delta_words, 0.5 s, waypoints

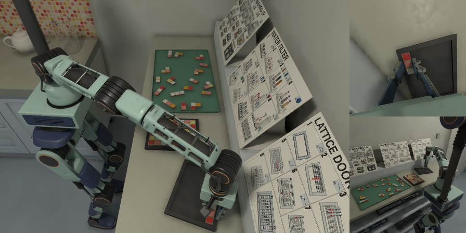R 132 800 319, 0 100 0, -94 0 34, 30. Base. Camera 835, 1 73 69, 100 -1 0

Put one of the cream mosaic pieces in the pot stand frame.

R up 7 tipaway 0 close 1 B500500500
